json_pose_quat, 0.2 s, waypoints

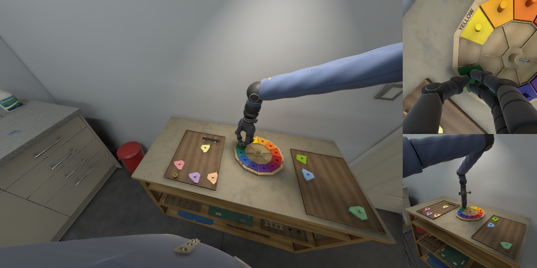R 768 -13 62, 1 0 -100, -62 -79 -1, 0, tips 0 -12 176, 15 10 177, -15 8 177. Base. Camera 134 25 708, 66 25 -70, 35 -94 0
{"arm": {"position": [0.768, -0.013, 0.062], "rotation": [0.002, -0.945, 0.326, -0.004], "gripper": 0.000, "thumb": [0.000, -0.012, 0.176], "index": [0.015, 0.010, 0.177], "middle": [-0.015, 0.008, 0.177]}, "base": [0.000, 0.000, 0.000]}

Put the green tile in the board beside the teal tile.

{"arm": {"position": [0.768, -0.013, 0.060], "rotation": [0.002, -0.947, 0.321, -0.003], "thumb": [0.000, -0.008, 0.175], "index": [0.015, 0.008, 0.176], "middle": [-0.015, 0.006, 0.176]}}
